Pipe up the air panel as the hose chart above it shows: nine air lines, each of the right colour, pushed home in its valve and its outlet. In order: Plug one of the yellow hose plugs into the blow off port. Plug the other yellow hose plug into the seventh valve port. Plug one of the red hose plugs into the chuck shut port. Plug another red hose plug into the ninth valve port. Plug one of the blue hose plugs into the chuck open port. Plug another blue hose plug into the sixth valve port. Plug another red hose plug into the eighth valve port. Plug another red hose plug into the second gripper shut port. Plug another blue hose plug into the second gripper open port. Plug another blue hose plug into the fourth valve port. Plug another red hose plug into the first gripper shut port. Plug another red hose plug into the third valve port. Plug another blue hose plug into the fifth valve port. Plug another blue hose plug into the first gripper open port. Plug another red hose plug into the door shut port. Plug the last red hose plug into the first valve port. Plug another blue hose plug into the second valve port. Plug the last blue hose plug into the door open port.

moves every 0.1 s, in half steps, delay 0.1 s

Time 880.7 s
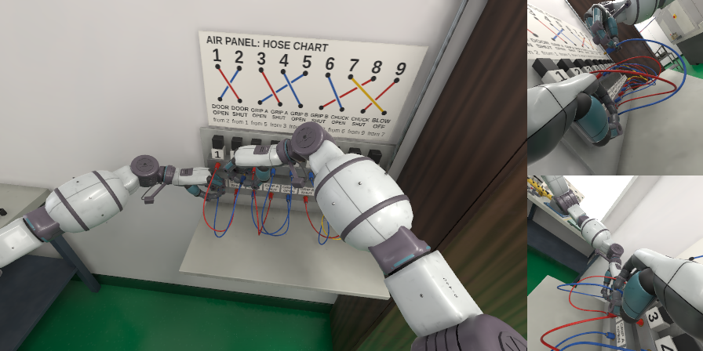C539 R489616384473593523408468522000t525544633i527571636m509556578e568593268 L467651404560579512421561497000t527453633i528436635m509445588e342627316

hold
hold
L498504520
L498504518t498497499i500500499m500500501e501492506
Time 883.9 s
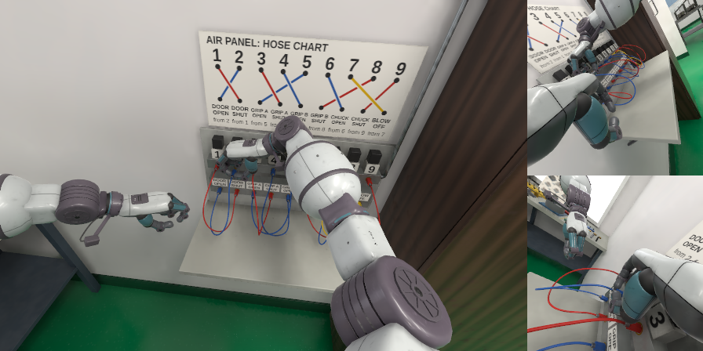C539 R480625403471595514408469522000t525544633i527571636m509556578e545590285 L439648369533592523416540464003t524458633i526424636m509445593e301577300

L519508468496474517500
L524510461496468519500
L524506463496468521500
L521504468496474517500
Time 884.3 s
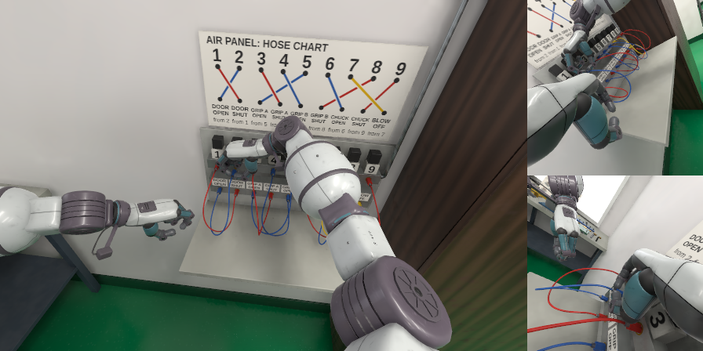C539 R480626403471595514408469522000t525544633i527571636m509556578e545590285 L442650363519595525420530448003t524458633i526424636m509445593e303588299

Rt500507497i502490493 L515504476497480512500
L508504485499488508500
hold
hold
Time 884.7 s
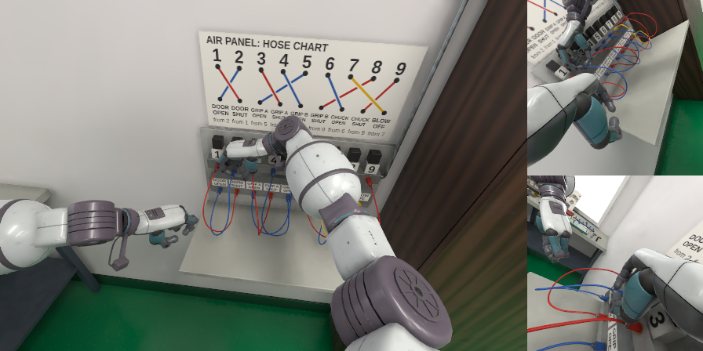C539 R480626403471595514408469522000t524544633i527571636m509556578e545590285 L444651359508596525425523438003t524458633i526424636m509445593e308602299

hold
R500498504
R501494508502500502500
R501494508
R501498508
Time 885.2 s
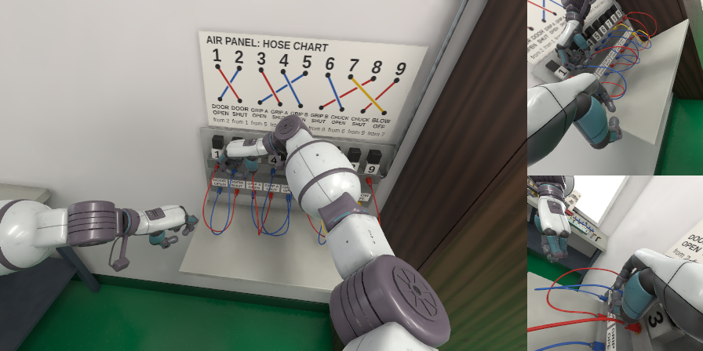C539 R480625403471595514408468522000t524544633i527571636m509556578e544590286 L444651359508596525425522438003t524458633i526424636m509445593e308603300

hold
hold
R502498500
R504496500
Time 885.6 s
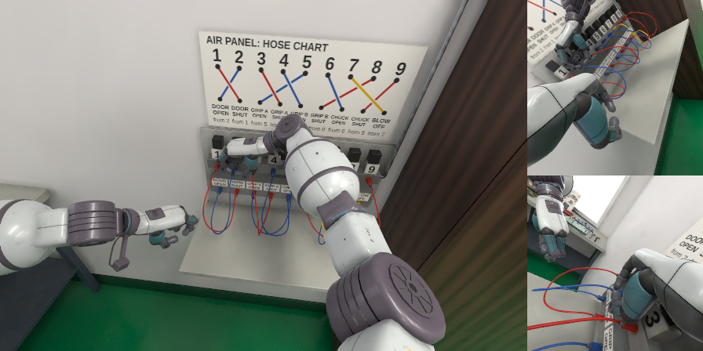C539 R480625404471594515408468522000t525544633i527571636m509556578e543589286 L444651359508596525425522438003t524458633i526424636m509445593e308603300

R504494500
hold
hold
R498502502
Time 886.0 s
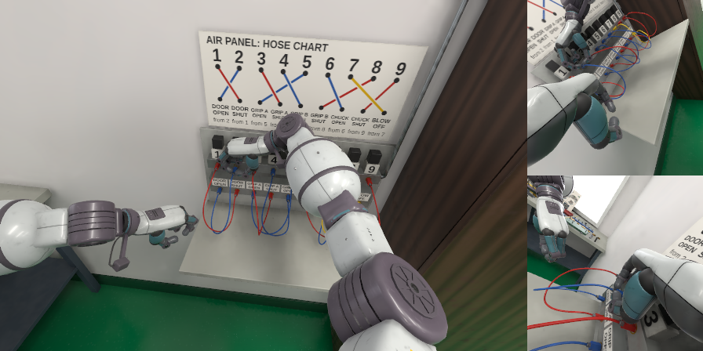C539 R481624404471594515408468522000t524544633i527571636m509556578e544589286 L444651359508596525425522438003t524458633i526424636m509445593e308603300

R496506502
R496506502
R496506500
R496506500
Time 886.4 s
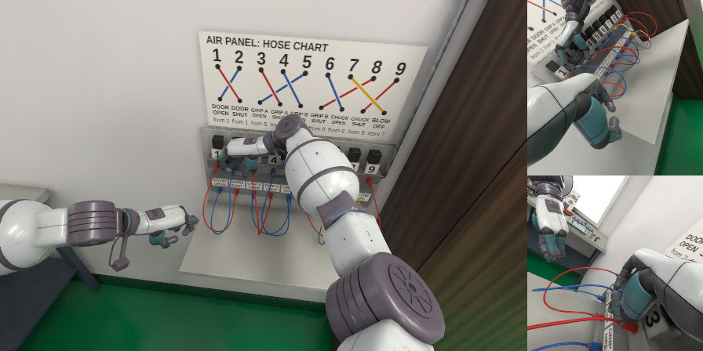C539 R480625405471594515408468522000t524544633i527571635m509556578e543589286 L444651359508596525425522438003t524458633i526424636m509445593e308603300

R498504500
R502498502
R504494502
R504494502
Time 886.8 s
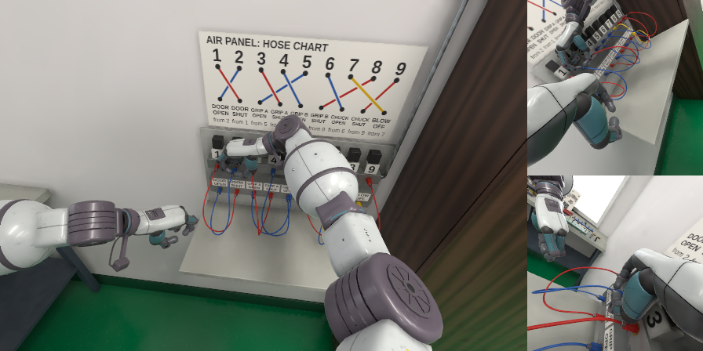C539 R480625405471594515408468522000t525544633i527571635m509556578e543590286 L444651359508596525425522438003t524458633i526424636m509445593e308603300

hold
hold
hold
R501500506t501513495i503487492m500499501
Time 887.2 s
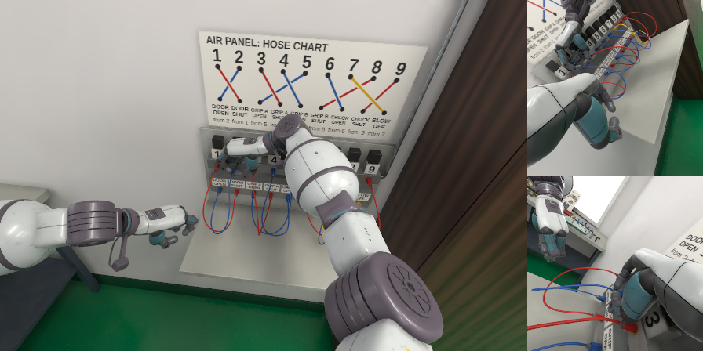C539 R480625405471594515408468522000t524544633i527571635m509556578e543589286 L444651359508596525425522438003t524458633i526424636m509445593e308603300

Rt501516493i503484490
R501500508t501517492i503483489
R501498508
R503496508510504499500m500501499
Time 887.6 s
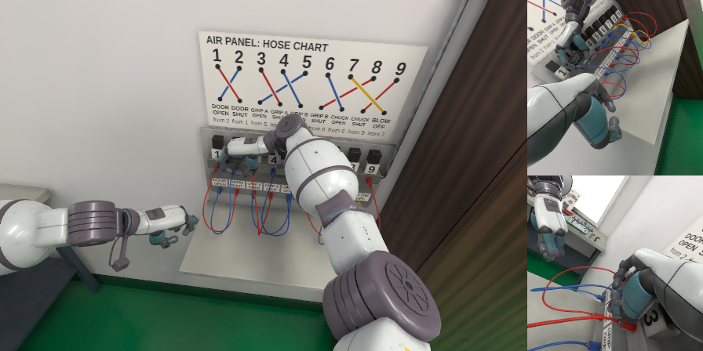C539 R480625405471594515408468522000t526544634i531570635m509555579e542589287 L445651359508596525425522438003t524458633i526424636m509445593e308603300

R505492508518506498500
R509492507522508498500
R507490509520506498500e532508478
R505494510514504498500e521502488
